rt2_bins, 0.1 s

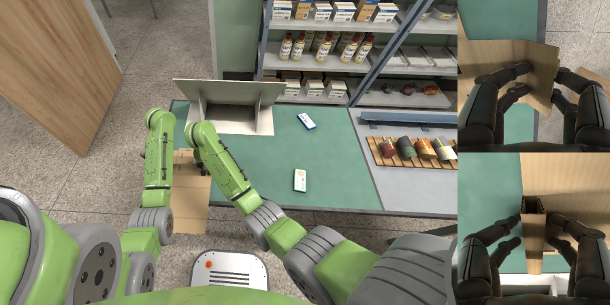R 487 111 881, 17 0 -99, -2 100 0, 44, tips 18 -29 147, 18 31 147, -18 29 147, -18 -29 147. L 489 329 885, -1 33 -94, -1 94 33, 20, tips 18 24 145, 18 -12 144, -18 -12 144, -18 14 144. Base. Head 4 58. Camera 99 4 1595, 53 4 -85, 7 -100 0

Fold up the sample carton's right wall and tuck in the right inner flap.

0 128 128 128 128 128 128 133 128 128 128 128 128 128 128 128 128 128 128 128 128 127 128 128 128 128 249 128 128 128 128 128 128 128 128 128 128 128 128 128 128 128 128 128
